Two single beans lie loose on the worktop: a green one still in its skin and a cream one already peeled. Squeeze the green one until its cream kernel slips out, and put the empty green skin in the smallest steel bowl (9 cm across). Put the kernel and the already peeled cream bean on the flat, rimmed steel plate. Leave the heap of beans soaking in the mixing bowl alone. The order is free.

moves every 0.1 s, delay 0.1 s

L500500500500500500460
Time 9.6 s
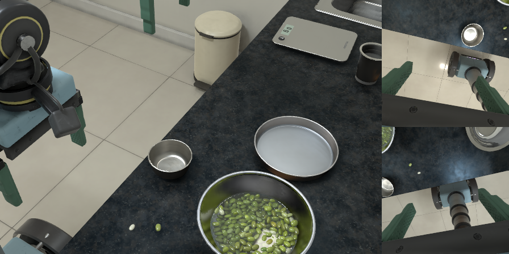C544 R458612350500600500449500414110e407589305 L493608441500600500449500414110e459586498

R497500497 L499504495500500500460
R494500492e492493489 L496509486500500500460
R489500484e485485481 L494515477500504500460
R484499477e478483474 L494519470500510500460
R478500470e471484468 L493523465500517500472
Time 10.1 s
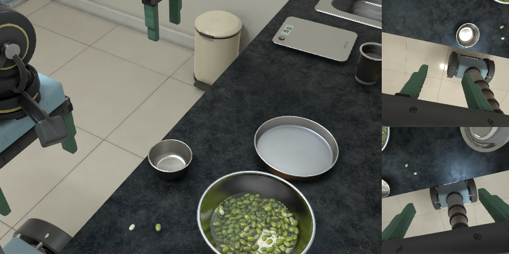C544 R454612345500600500449500414110e404586300 L492613434500600500445500416053e460586497

R472502463e463483464 L493527461500523500500
R468502459e456480464 L492529460500527500500
R467500458e453481468 L492529461500528500500
R470499462e458490473 L491530461499528500500
R474500466e465500478 L491532460499528500500
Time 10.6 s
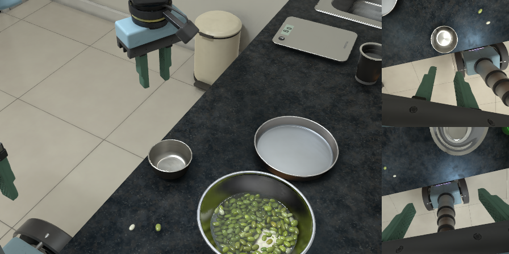C544 R439613324501600500449500414110e383577282 L488628413500600501414500449032e468586485

R479500471 L490532459499527500500
R484499478 L490532460500527500500
R490499487 L490532462500527500500
L490533463499527500500
R500500499 L490535463499528500500e509511465
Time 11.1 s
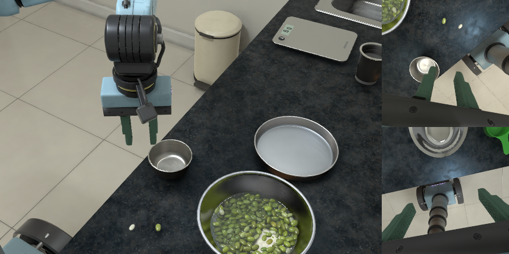C544 R430613313500600500449500414110e369578274 L482645392500600501400500499032e476590468

L490536462500528500500
L492534466500524500500
L494532474499519500500
L497527483499511500500
L499522491499504499500
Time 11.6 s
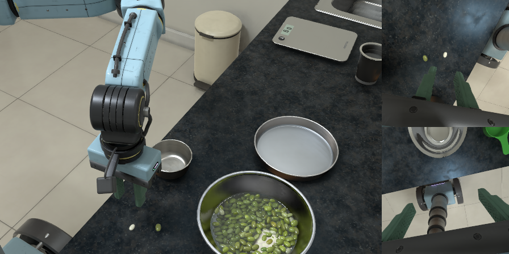C544 R430613313500600500449500414110e369578274 L478664375499600500409499542032e479598449

L500514496
L500506498500500500500
hold
hold
L500501501
L500509501
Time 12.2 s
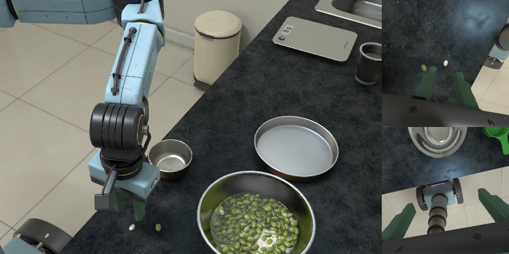C544 R430612313500600500449500414110e369578274 L478669373500600500410500543032e480601446

L500518501
L501522501e500507498
L501521500
R499500500 L500517500
L500514500
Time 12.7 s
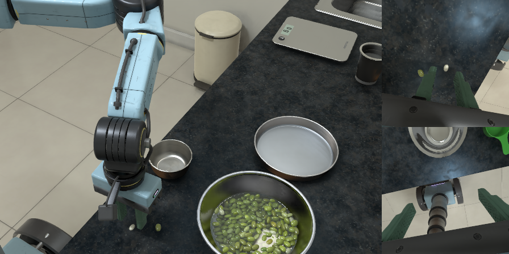C544 R430612313500600500449500414110e369578273 L478677373500600500410500543032e480605445

L500509499
L500505499
hold
hold
L500500500500500500476
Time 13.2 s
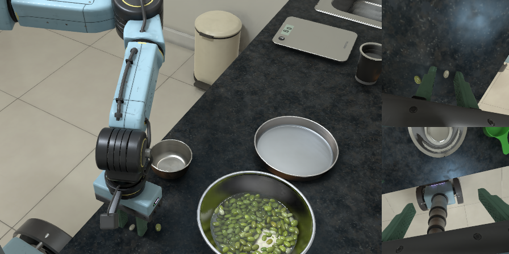C544 R429612313500600500449500414110e369578273 L478682373500600500410500543032e479607445

hold
hold
hold
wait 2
L500495501
L502489502
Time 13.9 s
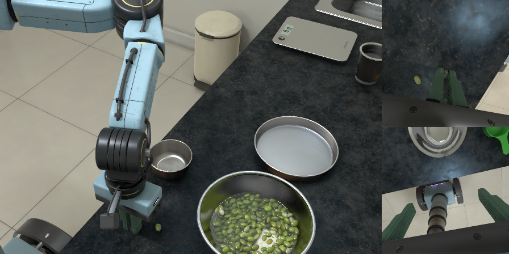C544 R430612313500600500449500414110e369578273 L478682373500600500410500543008e479607445

L508482506500500499500
L515478511
L524476518500500499500
L532477524499500498500
L538480530499500497500e497487528
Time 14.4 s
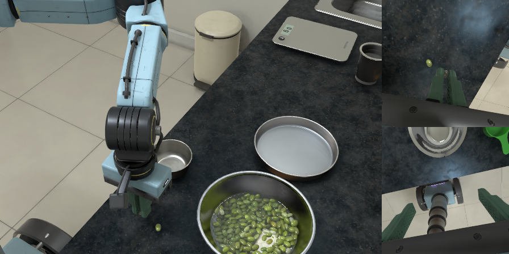C544 R429612313500600500449500414110e369578273 L484672378501600500410501543008e480603451

L541484532
L542488532500500498500
L543491531500500497500
L543494531
L543496530500500498500
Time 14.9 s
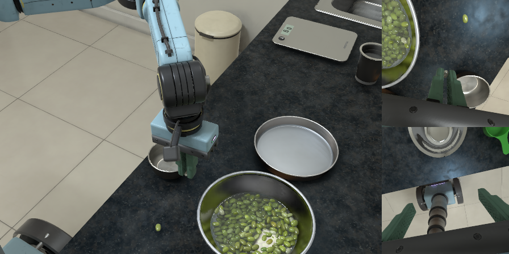C544 R430612313500600500449500414110e369578273 L506664394506600499410506543008e478599464

L542500530500500497500
L541503530500500497500e499500505
L541506531500500497500
L542508532500500497500
L542512532500500497500
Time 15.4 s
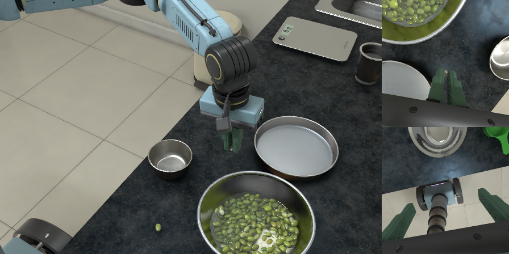C544 R430612313500600500449500414110e369578273 L529664411510600499410509543008e476600469

L541515530500500497500
L538519527500499497500
L534521522500500497500
L525521516
L516520510500500498500
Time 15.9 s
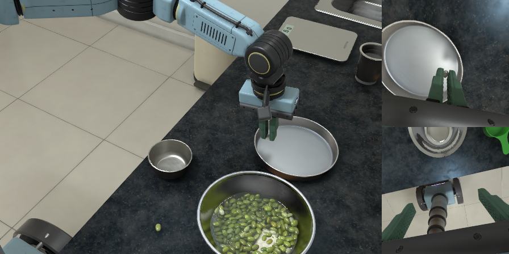C544 R430612313500600500449500414110e369578273 L550673427514599498411513543008e478607463

L509515504
R500500500 L504510501
hold
L500502500
hold
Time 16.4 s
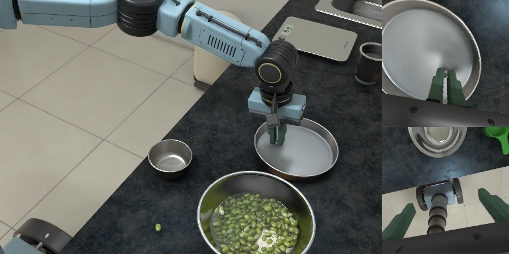C544 R430612313500600500449500414110e369578273 L555680429515599498411515543008e478611458

hold
L500500500500500500509
hold
hold
hold
L500499500
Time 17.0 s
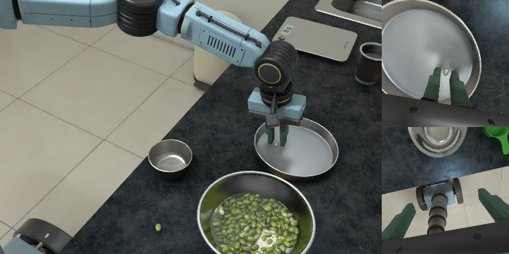C544 R430613313500600500449500414110e369578273 L555680430515599498411515543017e478611458

L498495499
L496489499500499500500
L490483496500497501500e498485513
L482478491499495501500
L472476484499493502500
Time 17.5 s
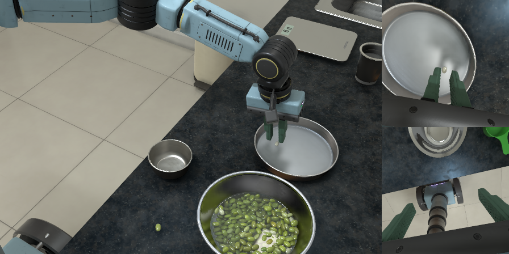C544 R430613313500600500449500414110e369578273 L553676429515599499410514541017e478608461

L465476479499491503515
L460480474499490504500
L457485470499490504500
L456490467499490504500e499491502
L458493466499489504500
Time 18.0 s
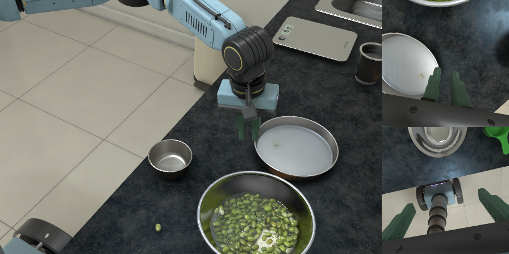C544 R430612313500600500449500414110e369578273 L534665417511599499404511526017e476601471

L459496465499489504500
L459497463499490503500
L460500462500490503500
L461503462500490504500e505497477
L462507461500490504500
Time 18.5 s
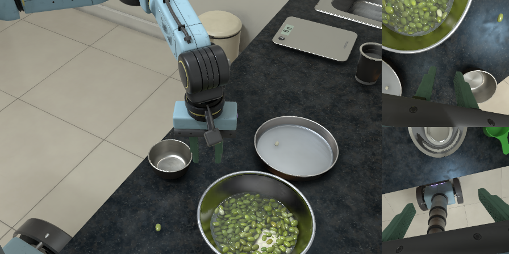C544 R430613313500600500449500414110e369578273 L511662398506600499400506506032e477599465

L463509461500490503500
L467510464500491503500
L475508468500493502500
L482507475
L488506482
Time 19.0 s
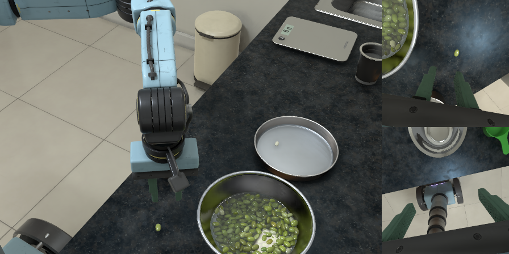C544 R430612313500600500449500414110e369578274 L493667378501600501401501489032e480600450

L494503491
hold
L500500500
hold
L500502500e500498499
L500510500e500501499
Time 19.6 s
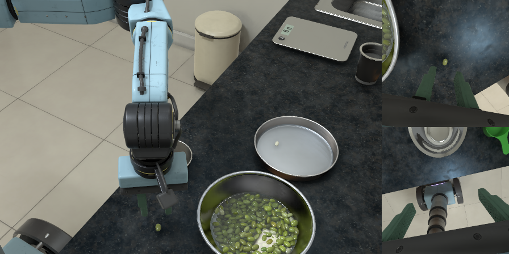C544 R430612313500600500449500414110e369578274 L490668373500600500401501489032e480601446

L501518500
L500523499499501501500
L499522499
L500518500500501500500
L500514500
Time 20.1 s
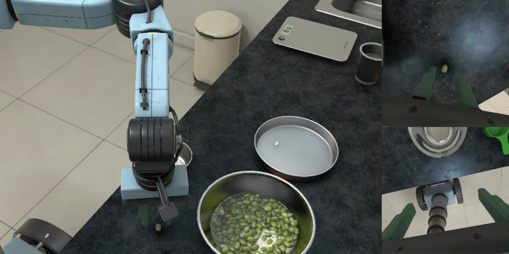C544 R430613313500600500449500414110e369578273 L490677373499600500401499490032e480605445

L500510500
L500506500
hold
hold
L500500500500500500475
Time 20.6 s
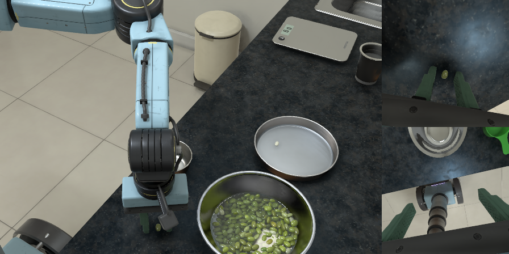C544 R430612313500600500449500414110e369578273 L490682373500600500400500490032e479608444

hold
hold
hold
hold
hold
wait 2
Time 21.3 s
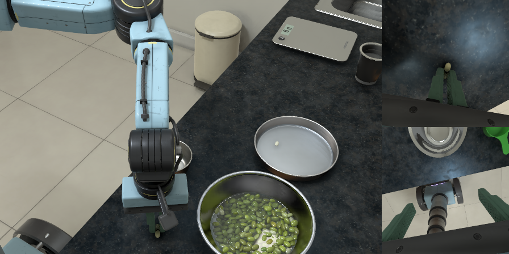C544 R430612313500600500449500414110e369578273 L490682373500600500400500490008e479608444

hold
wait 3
L500494500
L500488502
L501481506
L502476512
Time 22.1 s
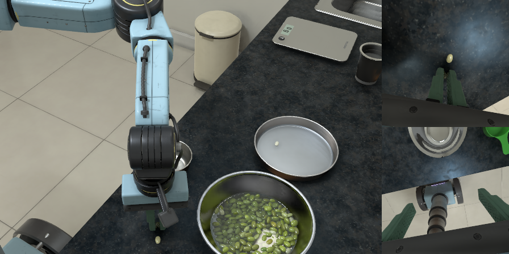C544 R430613313500600500449500414110e369578273 L490679373500600500400500490008e480606445

Re500500500 L504473523e499483524
L505473533
L505479542
L506487547
L507497548
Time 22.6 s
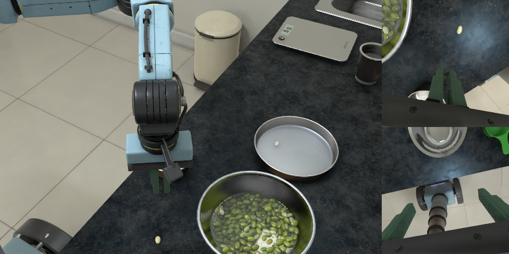C544 R430613313500600500449500414110e369578273 L492666387500600500400500490008e478599460

L506506546
L504519537e489504531
L503528527
L502529515
L501525507
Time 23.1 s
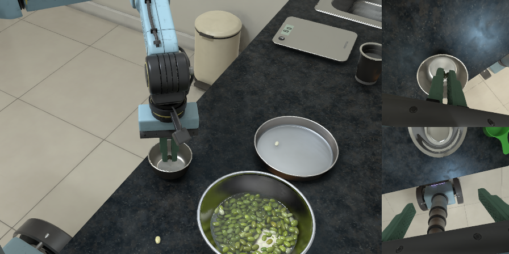C544 R430613313500600500449500414110e369578274 L495672409500600500400500490008e473601479

L501517503
L500510501
L500504500
hold
hold
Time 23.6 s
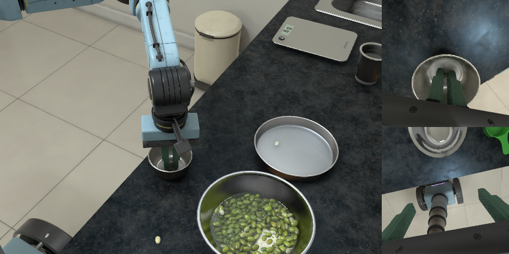C544 R430612313500600500449500414110e369578274 L495680411500600500400500490008e473605479

L500500500500500500509
hold
hold
hold
L500497500
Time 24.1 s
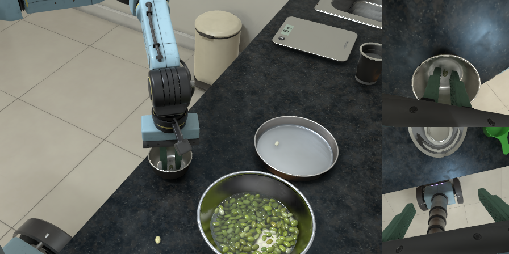C544 R430612313500600500449500414110e369578274 L495680411500600500400500490017e473605479

L500492500
L500484498
L499476495
L498471486
L497470474
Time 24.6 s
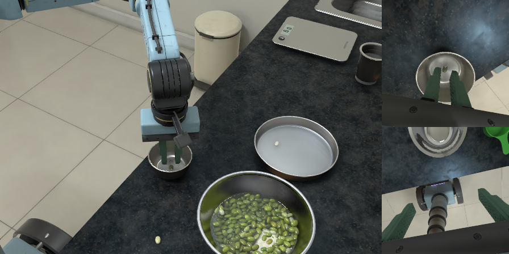C544 R430612313500600500449500414110e369578274 L495674410500600500400500490017e473603479

L497475462500500500515
L496486453e513491457
L495496449e512495451
L494503448e509500450
L495507451e505502454
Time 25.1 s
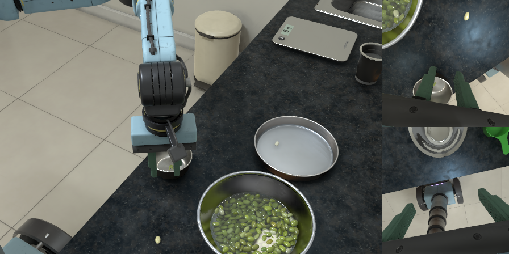C544 R430612313500600500449500414110e369577273 L493663389500600500400500490032e478598461

L496509457
L497509466
L497506474
L498504484
hold
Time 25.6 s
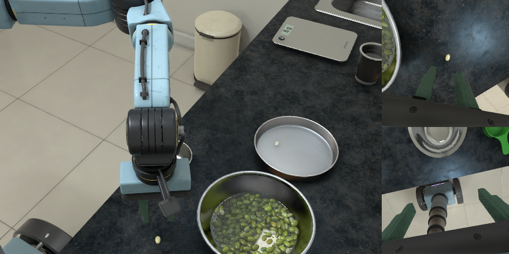C544 R430612313500600500449500414110e369578274 L491668368500600500400500490032e479600441

hold
hold
L500500500
L500502500
L500510500
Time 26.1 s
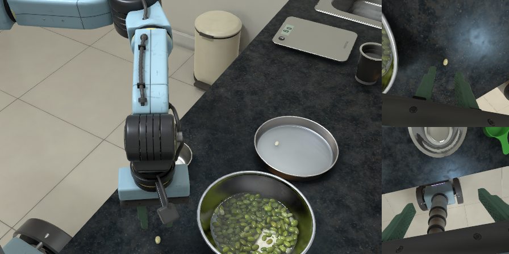C544 R430612313500600500449500414110e369578274 L490668366500600500400500490032e479601439

L500518500
L499523500
L499523500
L500520500
L500515500
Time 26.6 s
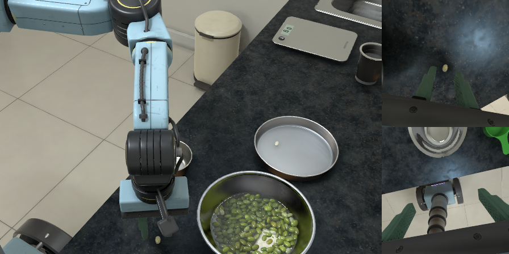C544 R430613313500600500449500414110e369578274 L490677366500600500400500490032e479606438

L500510500
L500505500
hold
hold
L500500500500500500476
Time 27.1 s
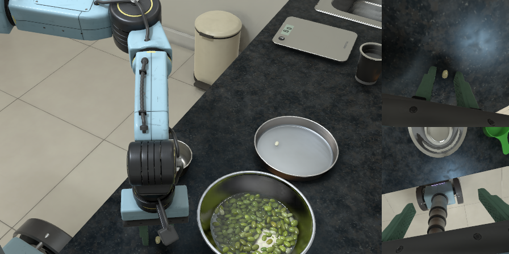C544 R430612313500600500449500414110e369578274 L490682366500600500400500490032e479608438

hold
hold
hold
hold
hold
L501495501
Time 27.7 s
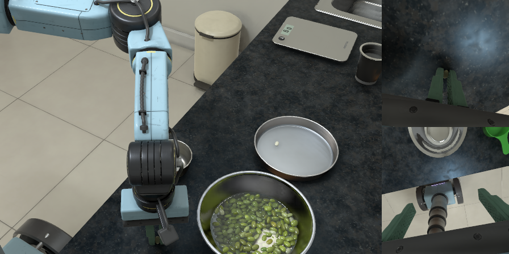C544 R430612313500600500449500414110e369578274 L490682366500600500400500490009e479608438

L502489503
L504482511500500499500e502487511
L508478520e502483521
L515478532500500498500
L523480540
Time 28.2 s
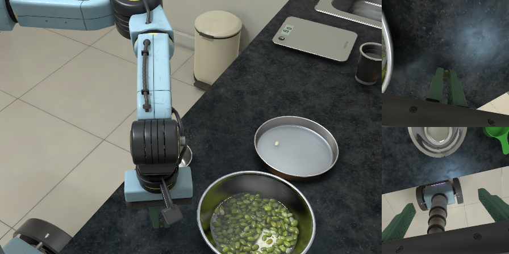C544 R430612313500600500449500414110e369578274 L493674372501600500400501491009e480604443

L527485544500500498500
L530486543500500497500
L533488541500500497500e495495531
L537491539500500498500e494495527
L541494537500500498500e495496519
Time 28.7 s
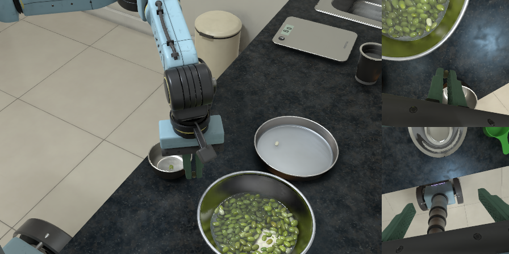C544 R430612313500600500449500414110e369578273 L509666395506600499401506491009e478600463

L543497535500500497500
L545500534500500497500
L547502532499500497500
L547507527500500497500
L546512522500500497500
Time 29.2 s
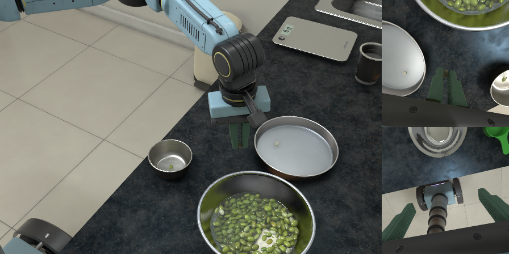C544 R430612313500600500449500414110e369578274 L533665414510599498401510491009e476600469

L542519516500500497500
L537524512500500497500
L527526507500500497500
L516524503500500497500
L508518500
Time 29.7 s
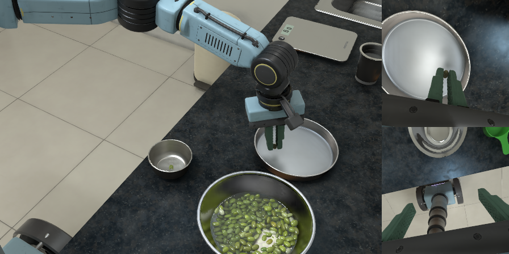C544 R430613313500600500449500414110e369578274 L552676421514599498401514491009e479608457

L504510499e500504492
L502505499e500498495
Le500497498
hold
hold
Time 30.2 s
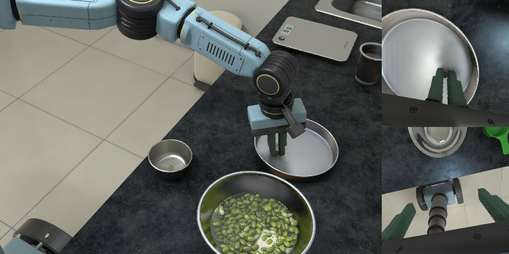C544 R430612313500600500449500414110e369578273 L554681421516599498402515491009e479610453

L500500500500500500508
hold
hold
hold
L499497500
L499493500
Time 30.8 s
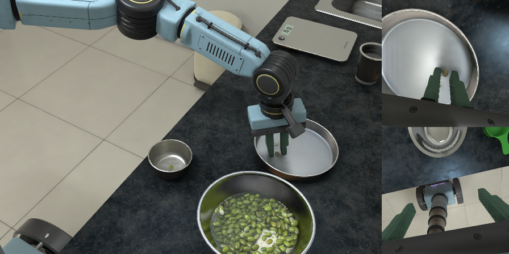C544 R430613313500600500449500414110e369578273 L554681421516599498402516491017e479610453

L499487500
L498481501
L495473501500500500525
L492467502
L489466502
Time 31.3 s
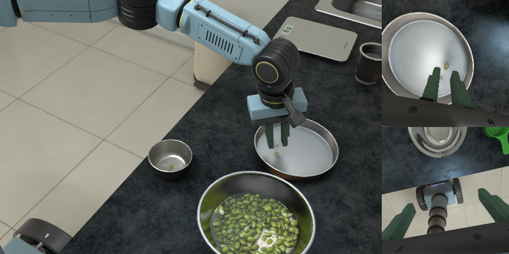C544 R430613313500600500449500414110e369578273 L552672422516599498402516491026e479606458

L486469503
L485475502
L487482502
L490490501
L495496500
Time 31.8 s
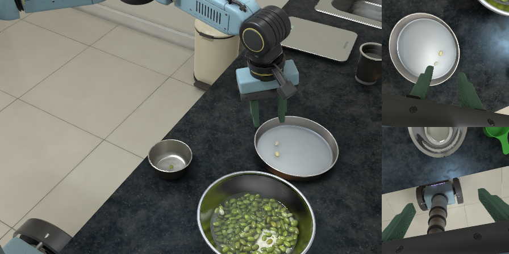C544 R430612313500600500449500414110e369578273 L545657423516599498402516491042e477598468

hold
L500500500
hold
hold
hold
